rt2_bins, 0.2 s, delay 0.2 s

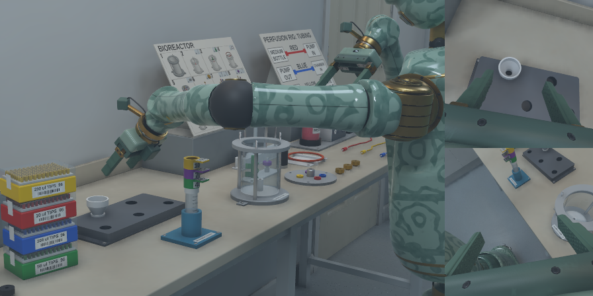R 377 -125 315, 27 70 -66, 91 -40 -5, 110. L 716 307 152, 68 -1 -73, -2 -100 0, 74. Base. Camera -327 1519 566, 52 -82 -23, -84 -54 2

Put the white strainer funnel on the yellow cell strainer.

0 128 128 128 128 128 128 0 142 131 114 129 128 128 76 128 128 128
